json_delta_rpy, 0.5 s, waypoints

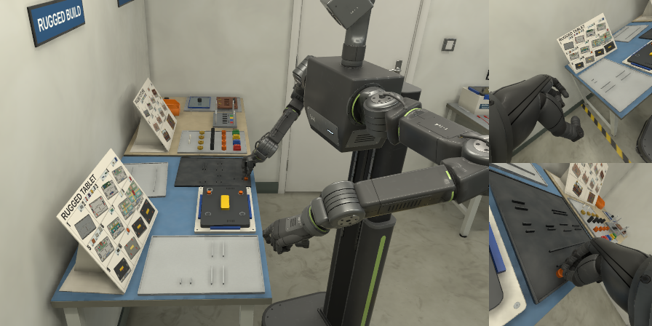R 209 -430 34, 7 -4 -100, 25 -97 6, 0, tips 13 35 103, 20 43 105, 5 43 104, -8 34 51, -18 33 46. L 401 373 307, -13 -28 -95, -91 42 0, 26, tips 13 -13 90, 13 -66 92, 6 -36 62, -8 -34 55, -18 -32 50. Base. Camera 730 1010 875, -30 -84 -46, -95 32 3

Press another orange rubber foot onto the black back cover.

{"right": {"position": {"x": 24.2, "y": 60.8, "z": 31.5}, "rotation": {"roll": 0.0, "pitch": 0.2, "yaw": 20.3}, "thumb": {"thumb_x": 0.0, "thumb_y": 0.1, "thumb_z": 2.0}, "index": {"index_x": -0.1, "index_y": -1.2, "index_z": 0.9}, "middle": {"middle_x": 0.0, "middle_y": -1.2, "middle_z": 1.8}, "ring": {"ring_x": 0.0, "ring_y": 0.2, "ring_z": 4.2}, "little": {"little_x": -0.1, "little_y": 0.2, "little_z": 3.7}}, "left": {"position": {"x": -0.2, "y": 0.1, "z": -0.2}, "grip": 0.31, "index": {"index_x": 0.2, "index_y": 0.7, "index_z": 0.0}, "middle": {"middle_x": 0.0, "middle_y": 0.0, "middle_z": 0.1}, "ring": {"ring_x": -0.1, "ring_y": -0.5, "ring_z": -0.7}, "little": {"little_x": -0.3, "little_y": -0.8, "little_z": -0.5}}, "base": {"forward": -0.1, "left": 0.0, "turn_left": 0.0}}
